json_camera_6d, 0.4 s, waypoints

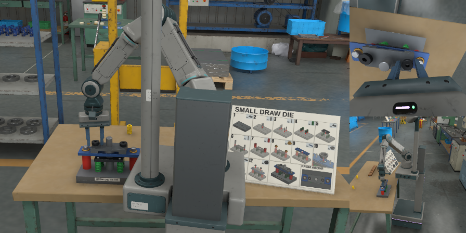R -308 99 1525, -3 93 37, -97 5 -22, 39. Base. Camera 809, 3 -93 -37
{"arm": {"position": [-0.308, 0.099, 1.525], "rotation": [0.224, 0.367, -0.903, -0.974, 0.054, -0.219], "gripper": 0.039}, "base": [0.000, 0.000, 0.000]}

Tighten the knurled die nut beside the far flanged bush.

{"arm": {"position": [-0.308, 0.099, 1.526], "rotation": [0.689, 0.288, -0.665, -0.724, 0.236, -0.649], "gripper": 0.039}, "base": [0.000, 0.000, 0.000]}
